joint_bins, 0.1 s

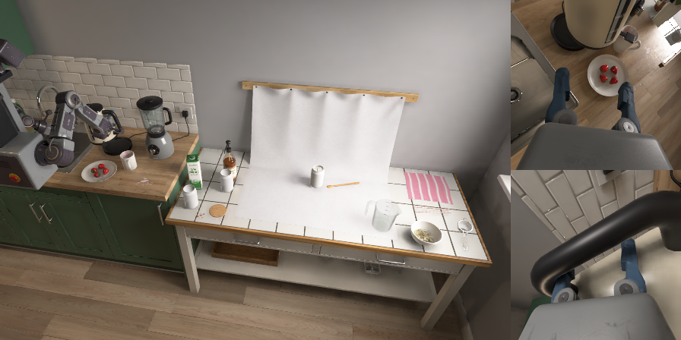R joints 132 -7 -15 117 -39 66 -104, 523 -201 1194, 98 15 -11, -12 11 -99, 70. L joints 145 20 43 135 13 19 -33, 355 12 1183, 50 -55 -67, -74 -67 0, 72. Torso joints 709. Base. Camera -1026 -1285 2236, 75 12 -64, 16 -99 0

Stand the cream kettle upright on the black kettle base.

118 133 134 109 140 120 135 253 128 128 128 128 128 128 128 255 128 128 128 128
